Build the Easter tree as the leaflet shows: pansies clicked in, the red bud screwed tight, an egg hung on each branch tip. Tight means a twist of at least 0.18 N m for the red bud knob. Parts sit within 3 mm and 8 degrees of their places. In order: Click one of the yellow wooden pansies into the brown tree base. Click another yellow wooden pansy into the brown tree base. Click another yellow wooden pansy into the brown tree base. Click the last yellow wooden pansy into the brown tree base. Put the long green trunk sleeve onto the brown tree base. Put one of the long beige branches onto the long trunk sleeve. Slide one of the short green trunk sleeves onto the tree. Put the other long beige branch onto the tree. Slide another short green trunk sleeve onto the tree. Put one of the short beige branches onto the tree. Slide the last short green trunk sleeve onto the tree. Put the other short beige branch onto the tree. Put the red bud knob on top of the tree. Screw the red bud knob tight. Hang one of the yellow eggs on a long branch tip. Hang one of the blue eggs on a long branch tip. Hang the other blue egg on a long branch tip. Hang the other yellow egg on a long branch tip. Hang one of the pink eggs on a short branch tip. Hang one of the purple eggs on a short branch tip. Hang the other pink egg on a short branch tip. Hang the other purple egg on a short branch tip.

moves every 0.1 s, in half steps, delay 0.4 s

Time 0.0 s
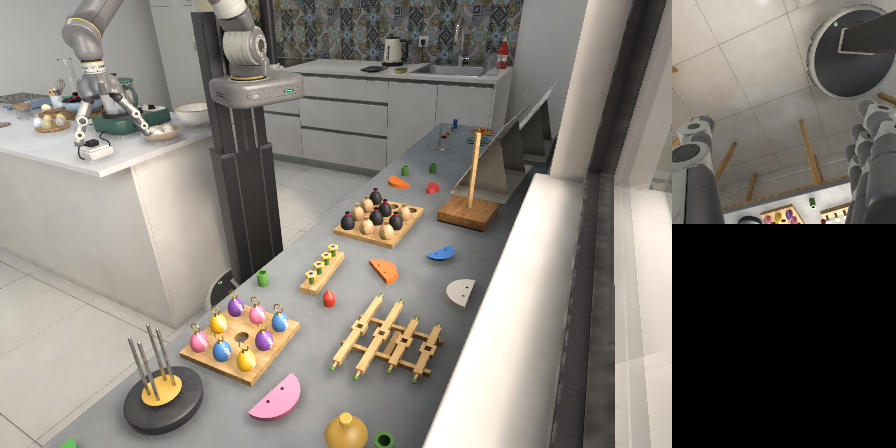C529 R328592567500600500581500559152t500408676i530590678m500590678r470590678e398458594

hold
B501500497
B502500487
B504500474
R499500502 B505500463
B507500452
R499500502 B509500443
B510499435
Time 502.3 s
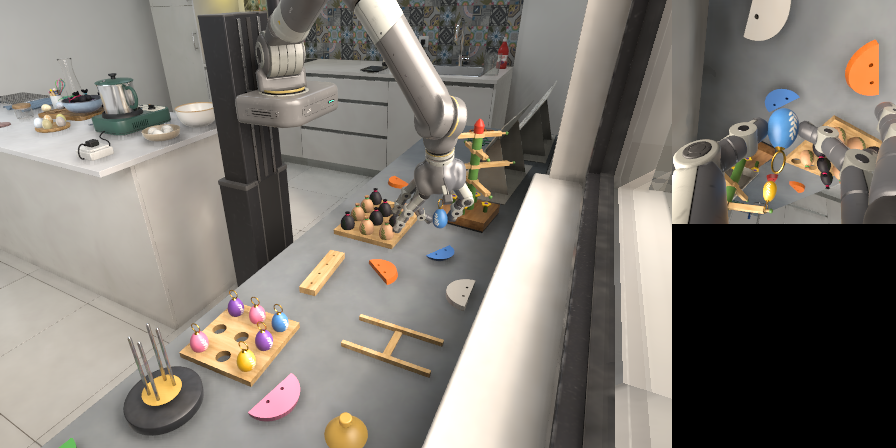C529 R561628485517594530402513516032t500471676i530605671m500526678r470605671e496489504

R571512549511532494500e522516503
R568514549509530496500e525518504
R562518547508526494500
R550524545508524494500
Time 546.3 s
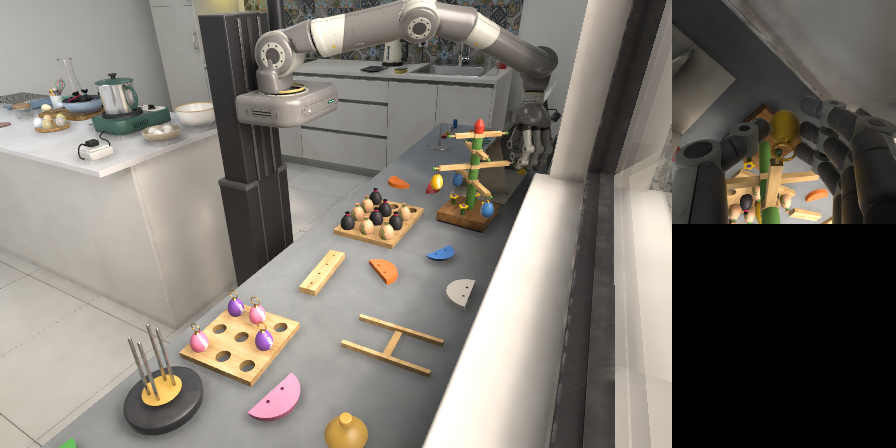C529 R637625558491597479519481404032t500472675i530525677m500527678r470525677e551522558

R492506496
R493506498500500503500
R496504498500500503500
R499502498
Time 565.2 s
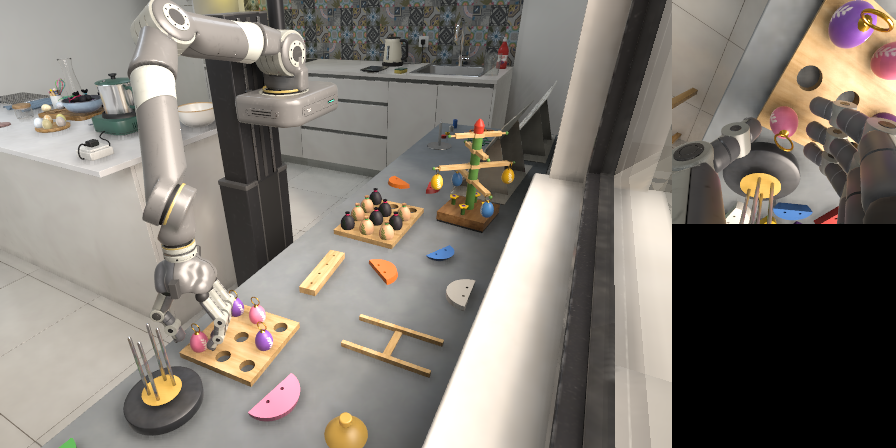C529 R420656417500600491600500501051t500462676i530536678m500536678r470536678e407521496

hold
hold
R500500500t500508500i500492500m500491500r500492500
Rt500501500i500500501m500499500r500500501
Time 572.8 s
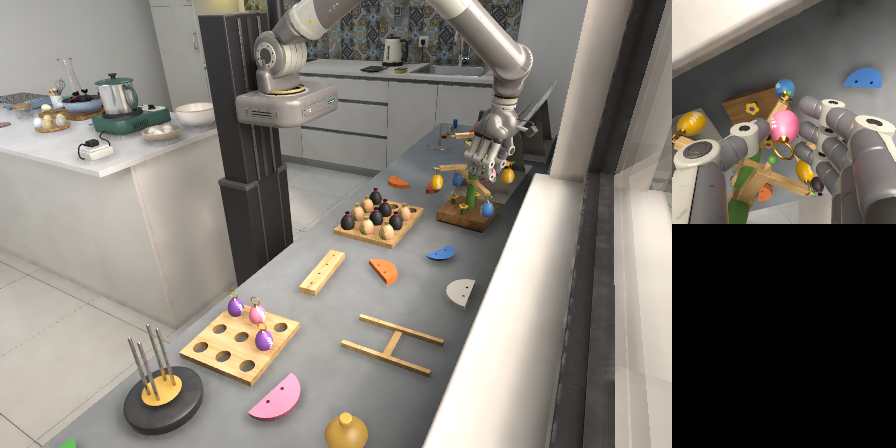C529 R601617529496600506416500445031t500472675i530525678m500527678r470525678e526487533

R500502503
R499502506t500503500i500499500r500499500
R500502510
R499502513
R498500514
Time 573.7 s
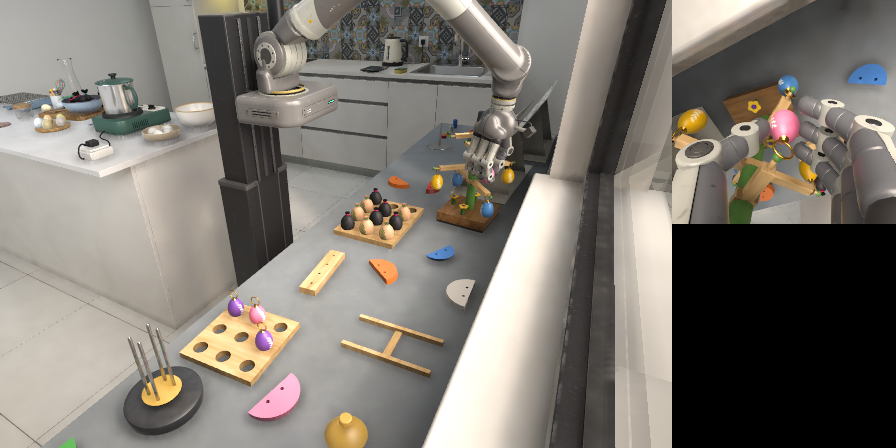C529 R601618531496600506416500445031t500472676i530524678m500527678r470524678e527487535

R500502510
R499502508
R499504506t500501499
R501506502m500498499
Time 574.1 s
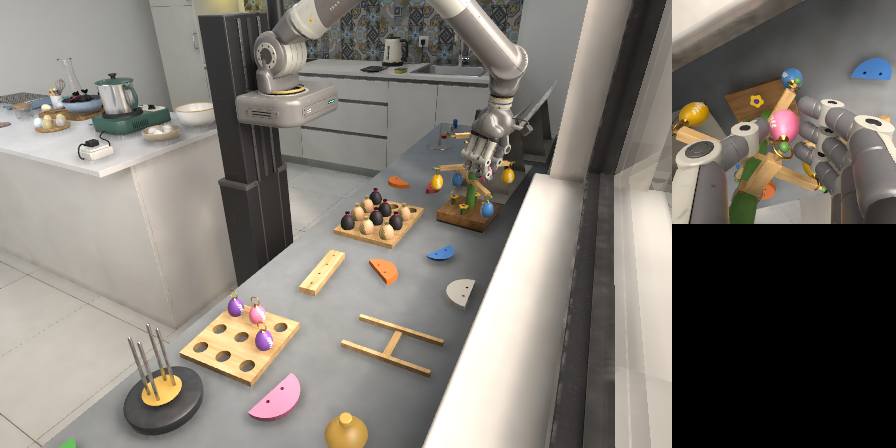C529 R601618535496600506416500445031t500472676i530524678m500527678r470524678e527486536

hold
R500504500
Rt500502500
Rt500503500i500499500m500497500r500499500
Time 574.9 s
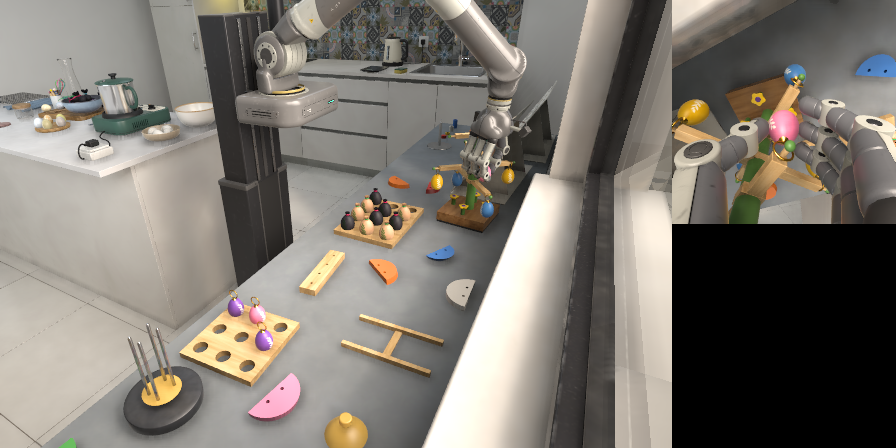C529 R601619536496600506416500445032t500471676i530525678m500526678r470525678e528487536

Rt500497500i500502500m500502499r500502500
Rt500496500i500504500m500504500r500504500
R502500499t500495500i500505500m500505500r500505500
Rt500493500i500509500m500507500r500509500
hold
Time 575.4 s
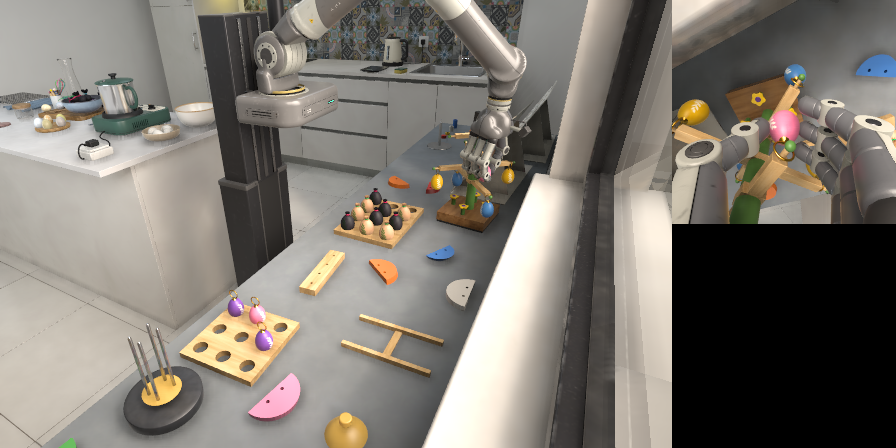C529 R601619536496600506416500445032t500471676i530524678m500526678r470524678e528487536

hold
hold
hold
hold
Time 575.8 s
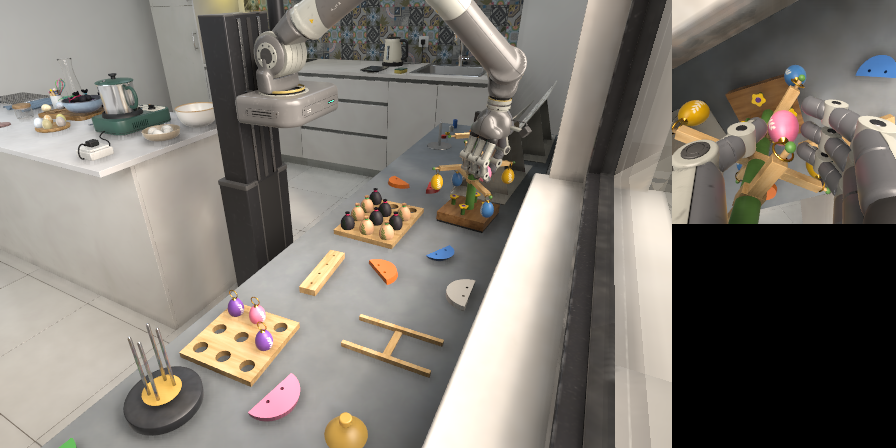C529 R601619536496600506416500445042t500466676i530531678m500532678r470531678e528487536

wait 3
R499494496
R501488492
R504478485
R505468476
R504458465
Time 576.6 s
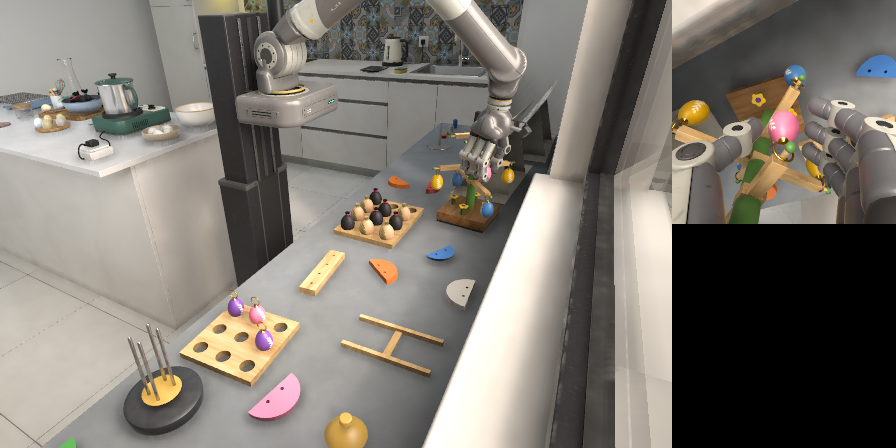C529 R601619536496600506416500445047t500464676i530534678m500534678r470534678e527487536

R500454453e481488481
R492450439500496500500e474486475
R478454429500490500500
R452476431500480500500
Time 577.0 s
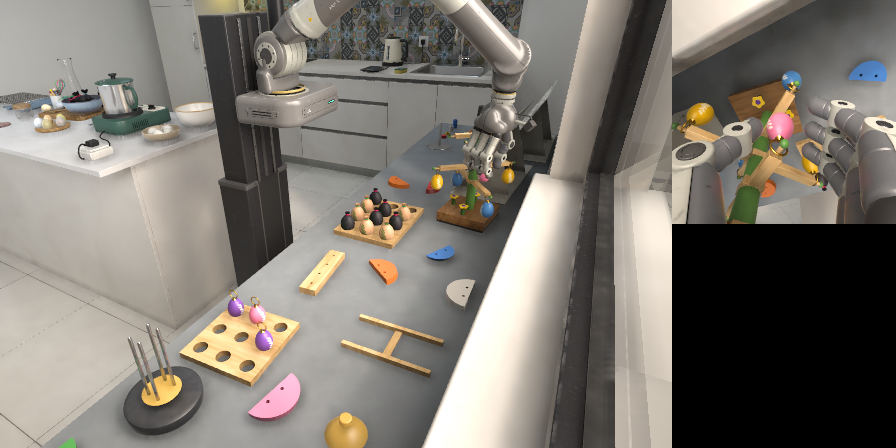C529 R602612531496600506416500445047t500464676i530534678m500534678r470534678e525484535

R430496435502470499500
R419506438502466499500
R417508437499466498500e444480464
R416508440499466498500
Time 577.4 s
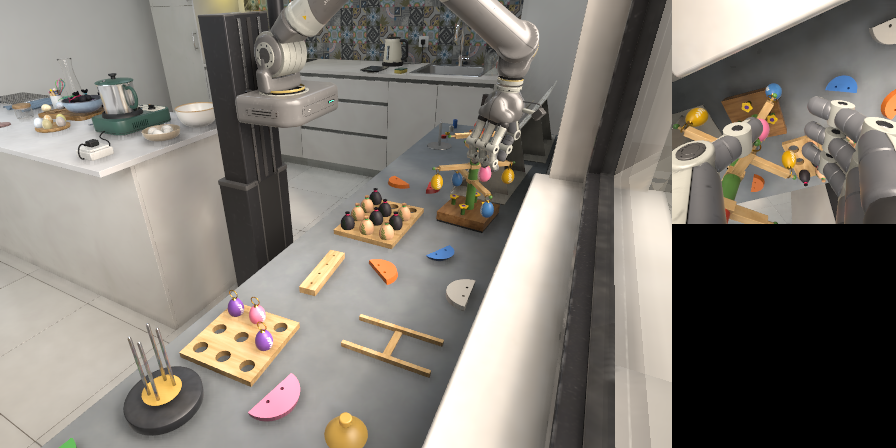C529 R596603516496600506421501438047t500463676i530534678m500534678r470534678e518480530

R418506439502466499500
R419506438502466499500
R419508438499464498500
R417508437499464498500
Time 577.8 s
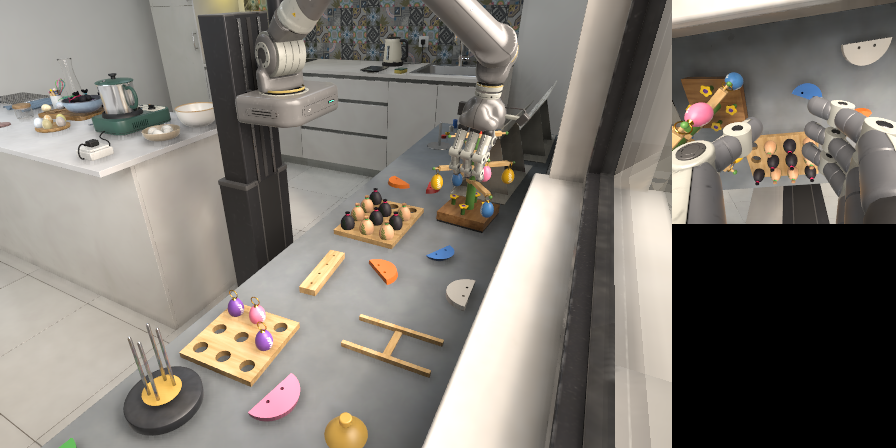C529 R578605503497600505440502420047t500463676i530534678m500534678r470534678e505475523

R417508437500466500500e442496468
R418508439502466499500
R418510439502466499500
R416512440499464498500
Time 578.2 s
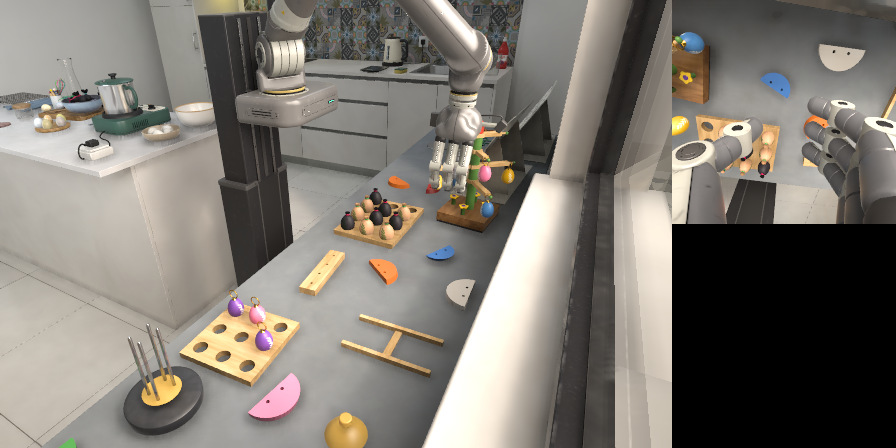C529 R560607489497600504465503407047t500463676i530534678m500534678r470534678e493473517

R419514441499464498500
R420516439500464500500
R422520438500464500500e446516470
R422520441499466498500
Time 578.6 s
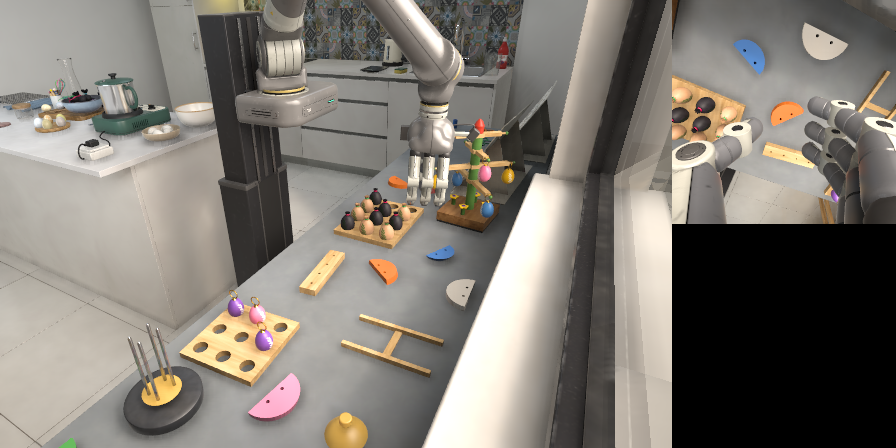C529 R541609476498600503491503400047t500463676i530534678m500534678r470534678e480472511

R418518443499466498500
R419518448500464500500
R422516451500464500500
R422518448499464498500
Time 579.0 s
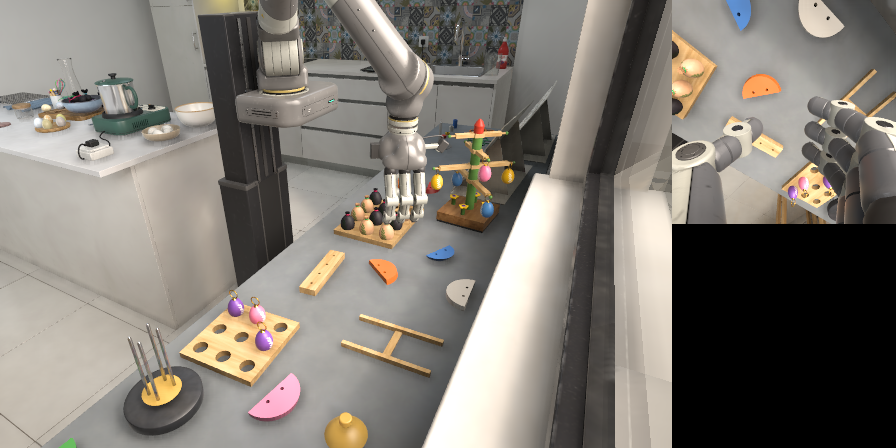C529 R523613463498600503518503402047t500463676i530534678m500534678r470534678e468475505

R420520449499464498500e441524481
R421520447499466498500e443528480
R424522444499466498500e450530482
R427524445498464501500e453534483
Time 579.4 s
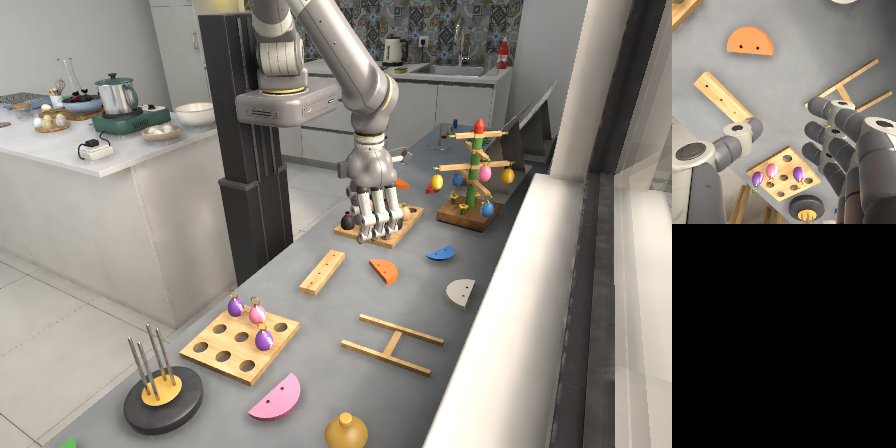C529 R506617452498600502545502411047t500463676i530534678m500534678r470534678e457479501

R426526447498464501500
R425524449499464498500
R423524450499464498500
R426522450497466500500
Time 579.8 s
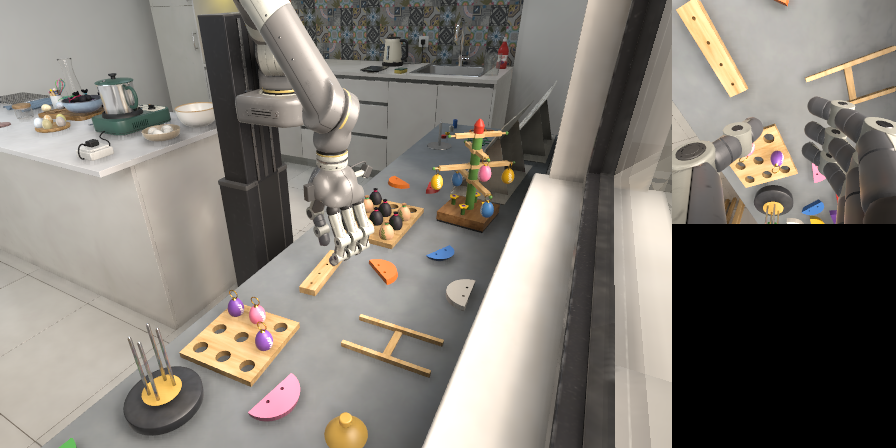C529 R488622440499600501568502426047t500463676i530534678m500534678r470534678e445486497

R429524451497468500500
R436530453497472500500
R445538459500478500500
R459542468500488500500
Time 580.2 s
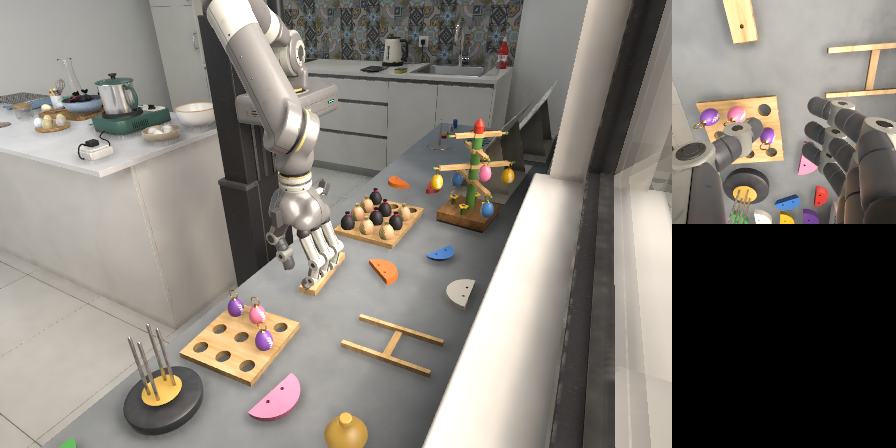C529 R472627429500600500585501447047t500463676i530534678m500534678r470534678e434494494

R469544475498496501500e485544486
R479540481
R484532485
R488524491
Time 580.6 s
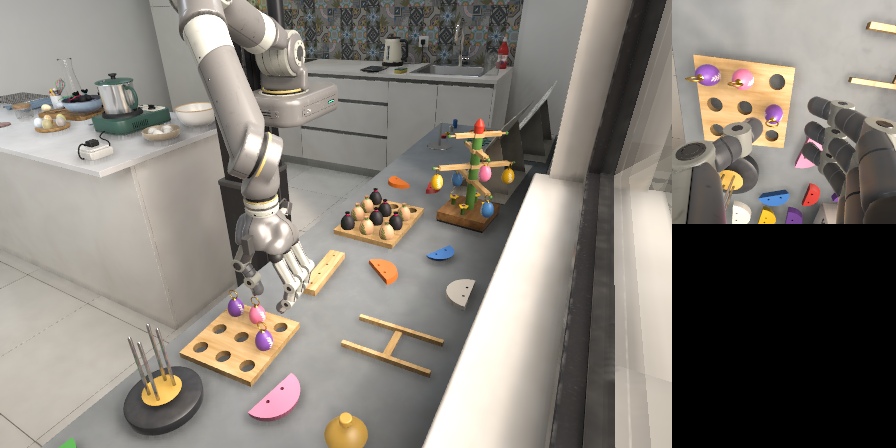C529 R458636419500600501593500462047t500463676i530534678m500534678r470534678e429505491

R494514495
R496506498
hold
hold
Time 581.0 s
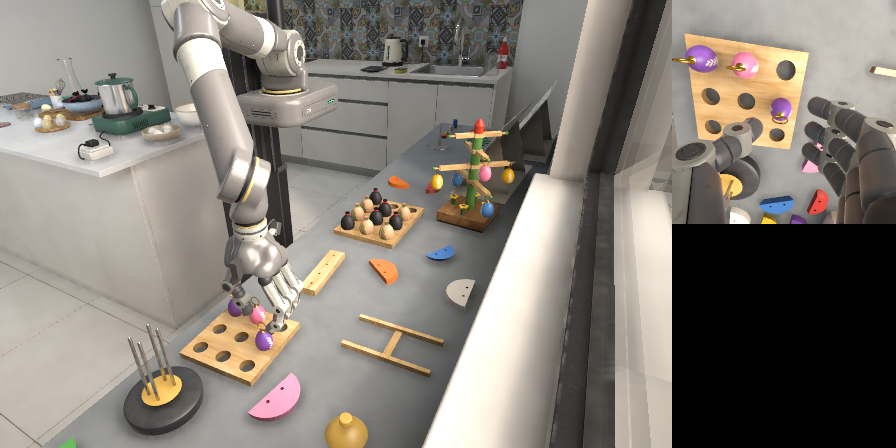C529 R455643416500600500593500463047t500463676i530534678m500534678r470534678e427512489

hold
R501504502
R501508502
R498516501
R496524501
R495532504
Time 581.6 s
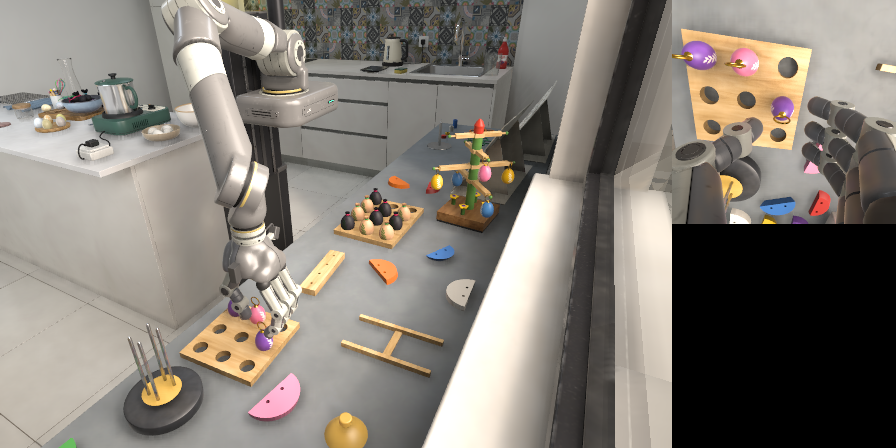C529 R455643416500600500593500463047t500463676i530534678m500534678r470534678e427513488

R498536504
R498536501
R500532500
R500526500
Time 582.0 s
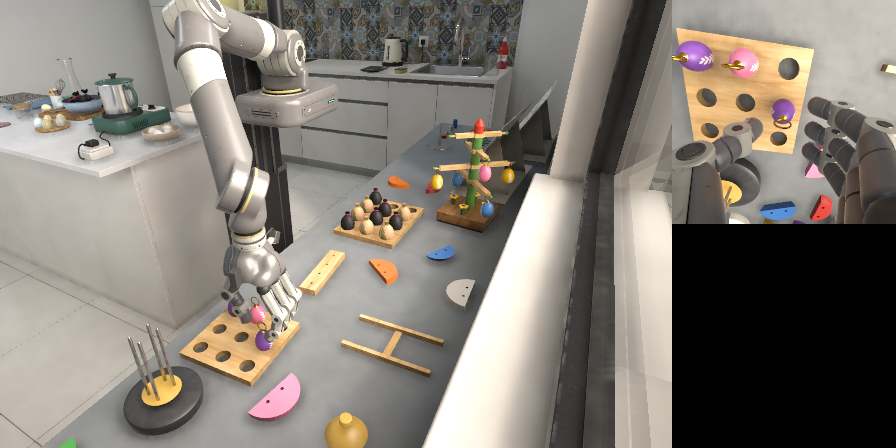C529 R454648416500600500593500462047t500463676i530534678m500534678r470534678e427516487

R500520500
R501514502
R501508502
hold
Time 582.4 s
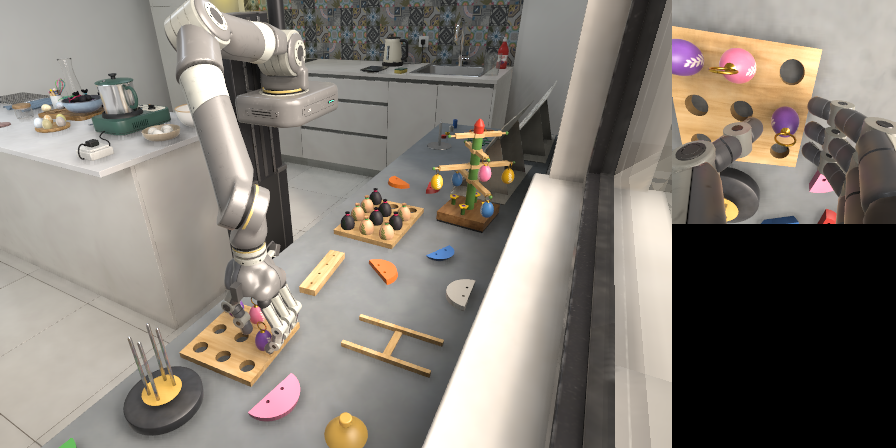C529 R454655417500600500593500462047t500463676i530534678m500534678r470534678e428521486

hold
hold
Rt500505500i500495500m500495500r500495500
hold
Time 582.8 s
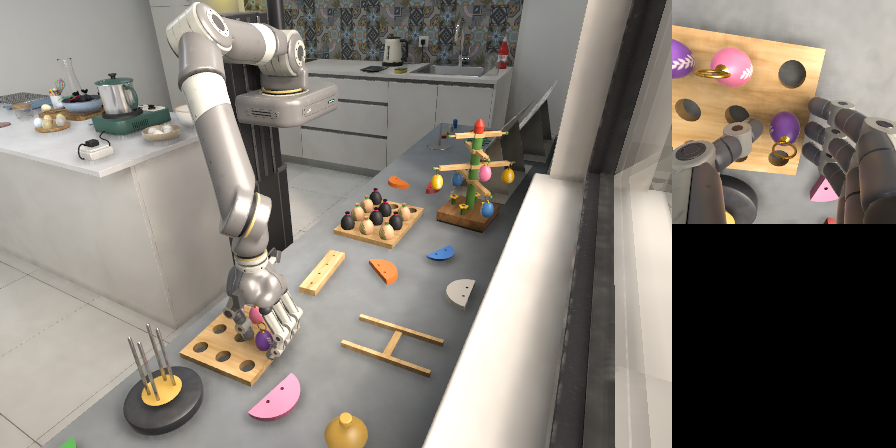C529 R454658417500600500593500463047t500463676i530534678m500534678r470534678e428522486

Rt500505500
R500500500t500505500i500496500m500495500r500496500
Rt500501500i500500501m500499500r500500501
Rt500503499i500499500m500499500r500499500
Rt500504499i500498500m500498500r500498500
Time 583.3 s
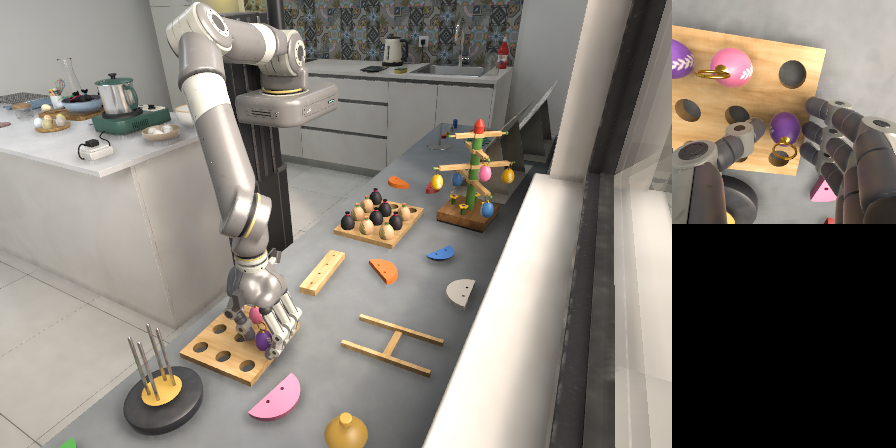C529 R454658417500600500593500463038t500468676i530530678m500530678r470530678e428522486

hold
hold
Ri500498500r500498500
Rm500497499
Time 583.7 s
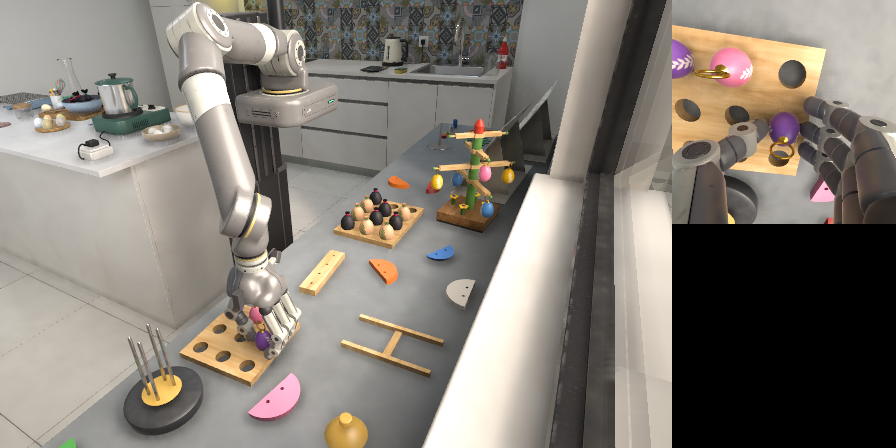C529 R454658417500600500593500463035t500471675i530529678m500528678r470529678e428522486

Rt500502500
Rt500503500m500496499
hold
Ri500499500r500499500
R500496500
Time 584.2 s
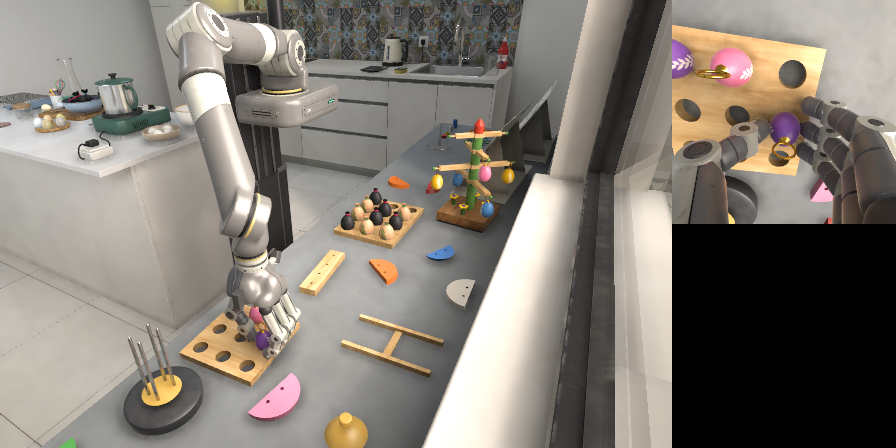C529 R454658417500600500593500463033t500472675i530526678m500528678r470526678e428522486

R500488500t500503499
R500476500m500496499
R498460501
R498444501e488464514
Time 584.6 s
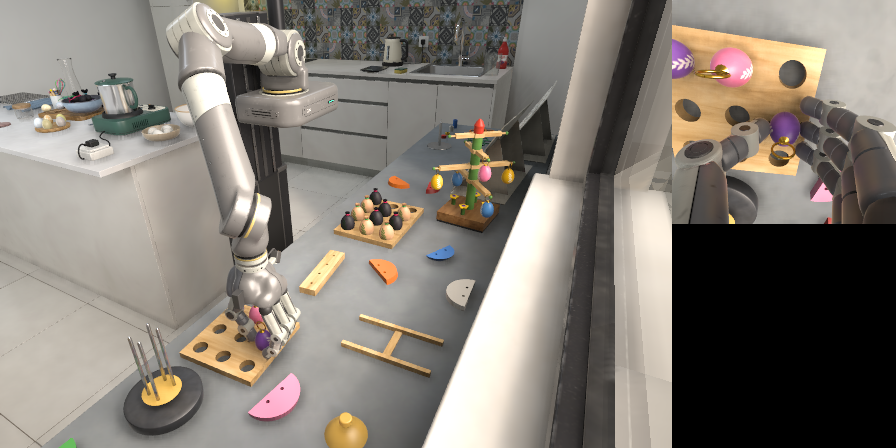C529 R454658417500600500593500463032t500472676i530525678m500528678r470525678e428522486

R501430502
R513422511502502499500
R531418525502506499500
R550426538500510500500
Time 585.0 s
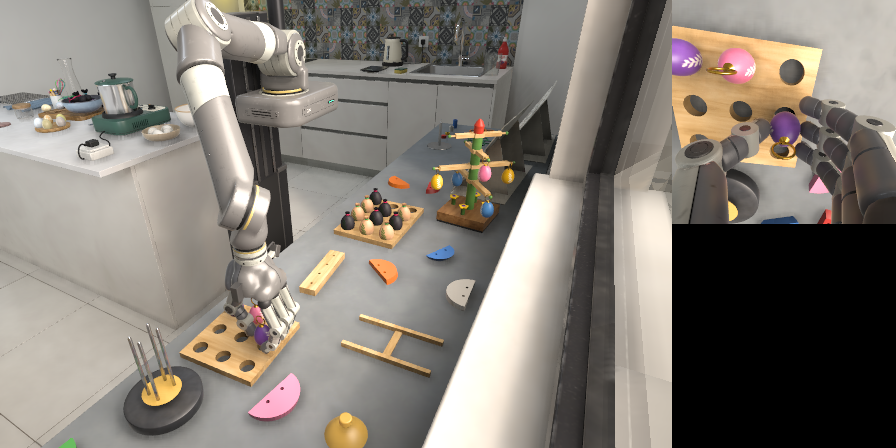C529 R454651417500600499593500463032t500472675i530525678m500528678r470525678e427516488

R564442550501512502500
R570454555503514500500e527446517
R573458555502514499500e526452518
R574458553502514499500e531454519
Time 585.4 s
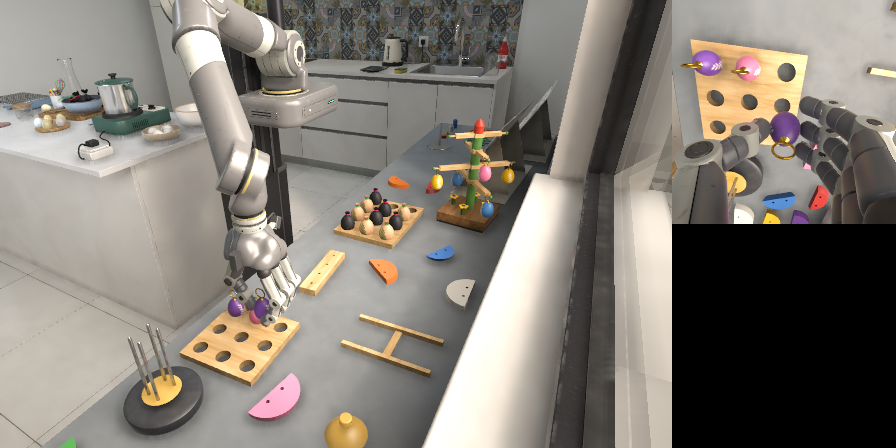C529 R458634420500600499591499460032t500473675i530525678m500528678r470525678e429501493

R575456551503514500500e537456520
R575456551503514500500e538456522
R573458555502514499500e537456523
R570456558502516499500e535458527
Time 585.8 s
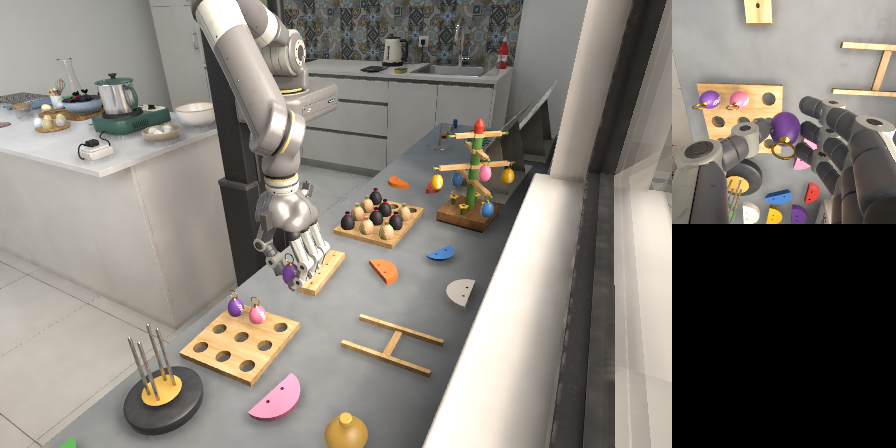C529 R474624432500600499587500450032t500473675i530525678m500528678r470525678e435489497

R570454558500516500500e534460529
R573456558501514502500
R574458557503514500500
R573460555502514499500
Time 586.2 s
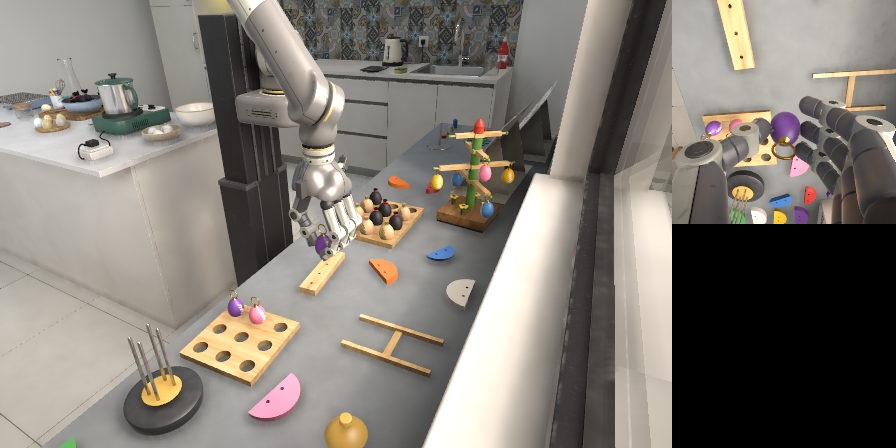C529 R490614444500600500581500441032t500473675i530525678m500528678r470525678e444479503

R573460555502514499500
R576462559502514499500
R577464557503514500500e535482521
R576468556503512500500e535486517
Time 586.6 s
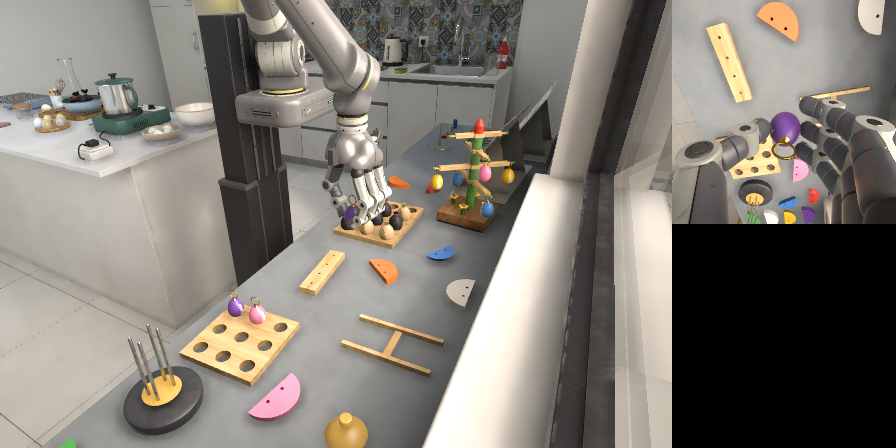C529 R507605456500600500573500432032t500473675i530525678m500528678r470525678e453471509

R576470556500512500500e537486520
R576472559500514500500
R578474562502514499500
R578476562502512499500
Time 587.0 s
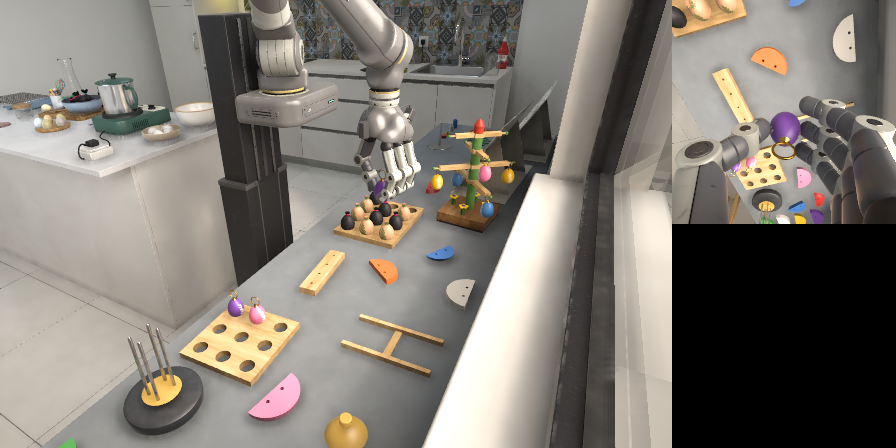C529 R523596469500600501565501424032t500473675i530525678m500528678r470525678e461466514

R575480561500512500500
R576482563500512500500e543500511
R579484563502512499500
R578486562502512499500
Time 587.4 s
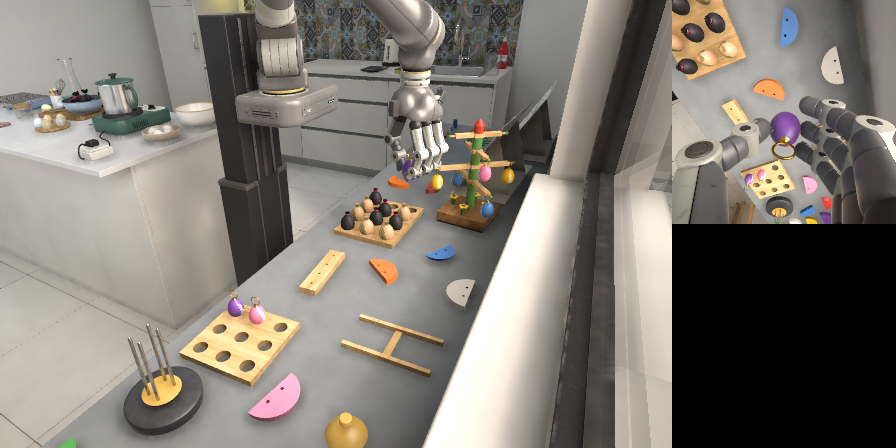C529 R541590481500600501557501418032t500473675i530525678m500528678r470525678e471464519

R578486562502512499500
R579484563502512499500
R576482563500512500500e548510512
R575482561500512500500e548512512
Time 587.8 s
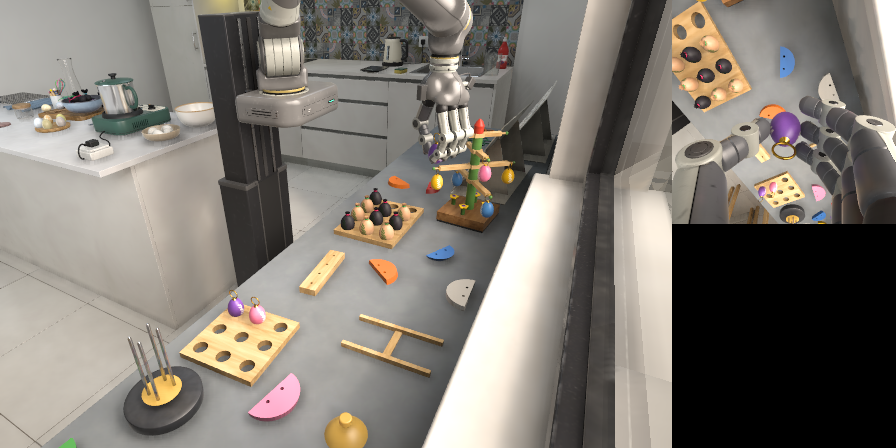C529 R558587495500600501549501413032t500473675i530525678m500528678r470525678e481464522

R576484563500512500500e551514515
R576486563500510500500e553518518
R577486565500510497500e554518520
R576486563500512497500e554520520
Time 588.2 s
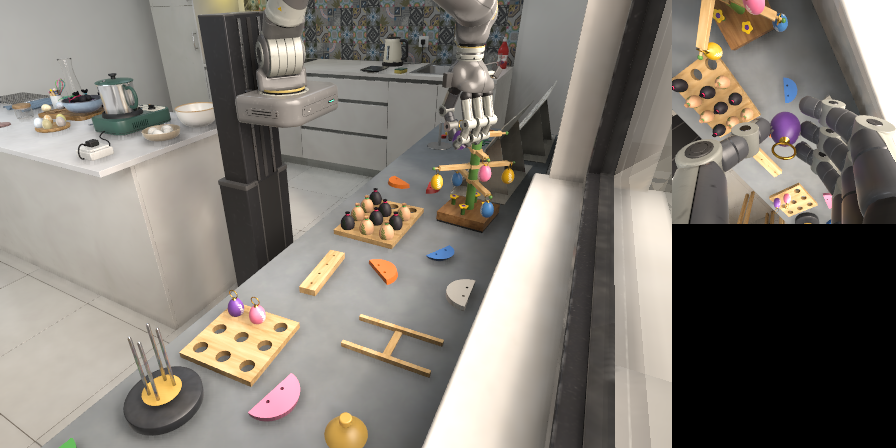C529 R575583509499600502541502409032t500473675i530525678m500528678r470525678e492466525

R577484560500512500500e555524521
R574486560500512500500
R573488563502512499500
R570494565500510497500
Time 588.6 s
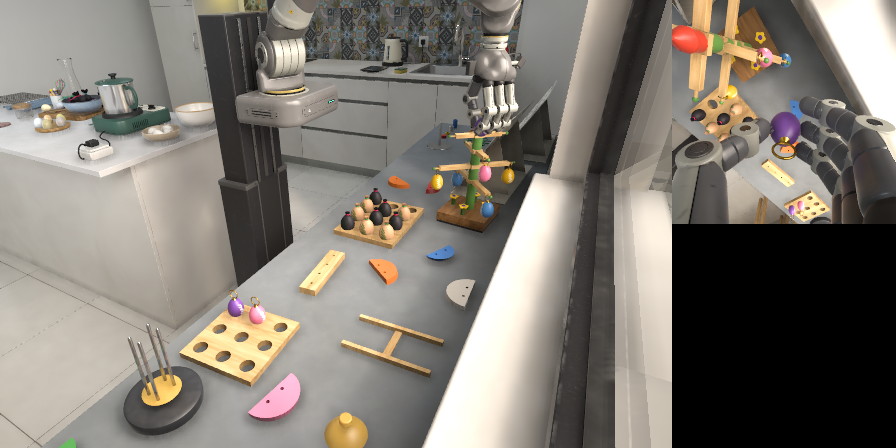C529 R593580523500600502532502405032t500473675i530525678m500528678r470525678e504470529

R567502565499510498500
R564508567500508500500
R557514564500506500500e551540529
R550524558499506498500e546540526
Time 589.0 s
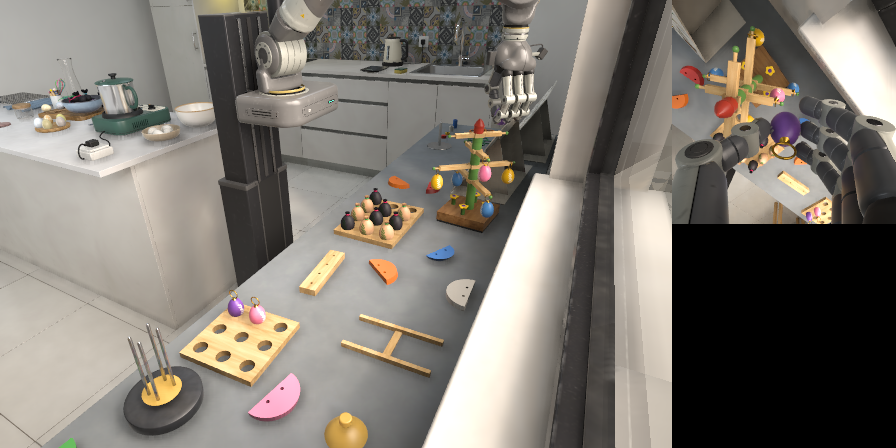C529 R611577538500600502522502403032t500473675i530525678m500528678r470525678e517477535

R543534548500504497500
R533544535500502497500
R519554519
R506558505
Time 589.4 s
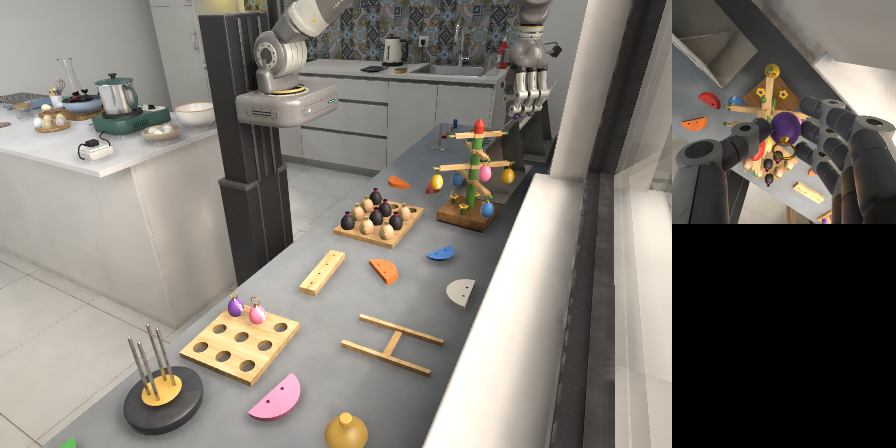C529 R623579550499600502517502402032t500473675i530525678m500528678r470525678e530485542

R502556499
R497550500
R496544501
R490536500
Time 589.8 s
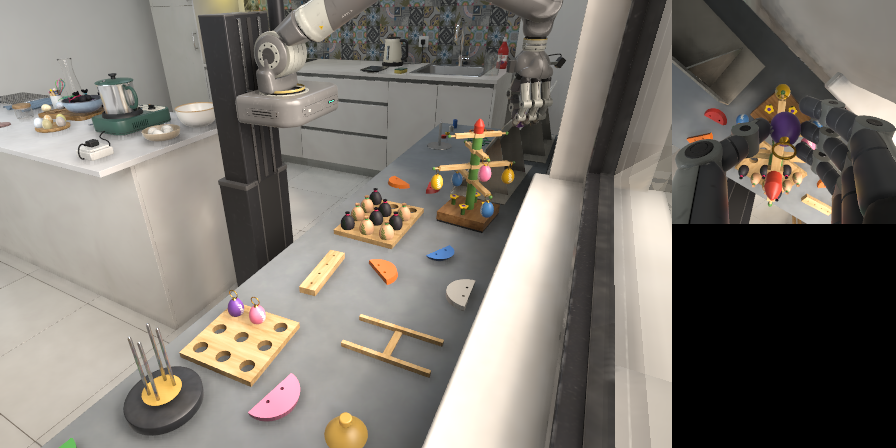C529 R629590557500600502516502401032t500473675i530525678m500528678r470525678e536493544

R486528498
R484520499
R487516499
R490512500e497502490
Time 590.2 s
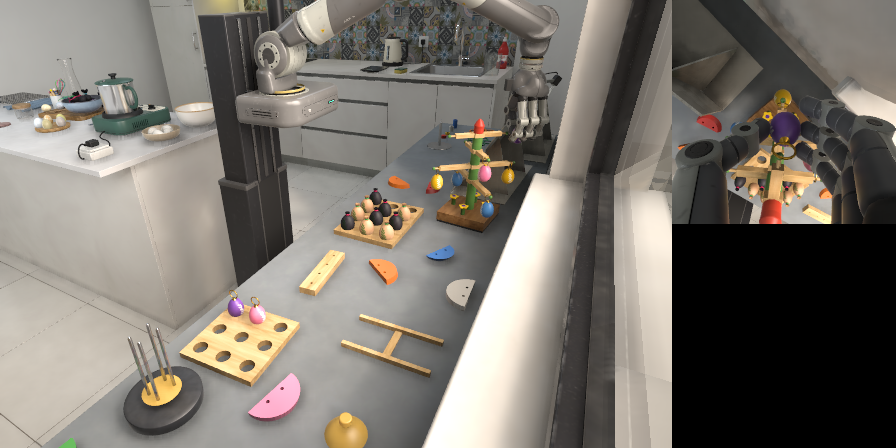C529 R629601557500600502516502401032t500473675i530525678m500528678r470525678e537496543

R492508499
R494504499
hold
R500500500
